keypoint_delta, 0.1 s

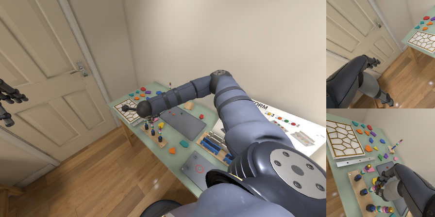R -71 503 424, 0 100 0, 16 0 99, 6, tips 16 36 124, 24 55 126, 6 59 126, -10 43 57, -22 41 52. L -441 226 235, 0 100 0, 51 0 -86, 96, tips 15 12 123, 21 -106 124, 4 -106 125, -13 -107 122, -28 -104 102. Base. Head -31 44. Camera 664, 0 69 73, 100 0 0

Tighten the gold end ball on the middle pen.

R500500500501501505499501493t501502500i500499500m500496499r500499501l501500501 B500500500 E501500
